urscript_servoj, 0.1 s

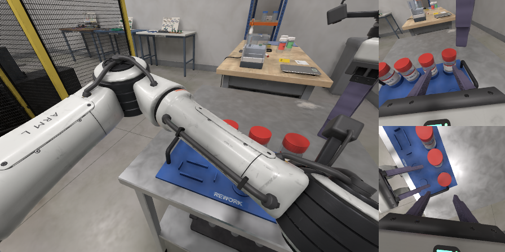R joints 137 22 -126 73 -46 91 161, 506 -177 195, 0 -1 -100, 83 -55 0, 74. L joints 101 -1 -94 115 43 -100 106, 461 -95 112, 84 -12 -53, -15 -99 0, 68. Torso joints 206. Base. Camera 152 29 390, 76 27 -59, 34 -94 0
servoj([2.3847, 0.3912, -2.2054, 1.2800, -0.8044, 1.5960, 2.8038]) # right
rq_move(107) # right
servoj([1.7639, -0.0206, -1.6373, 2.0108, 0.7453, -1.7419, 1.8541]) # left
rq_move(119) # left
set_torso([0.206])
set_base([0.000, 0.000, 0.0000])

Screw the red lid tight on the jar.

servoj([2.4498, 0.4569, -2.2087, 1.3287, -0.8016, 1.6467, 2.7926]) # right
servoj([1.8237, 0.1064, -1.5760, 2.1208, 0.8797, -1.7719, 1.8464]) # left
set_torso([0.205])
set_base([0.000, 0.000, -0.0003])
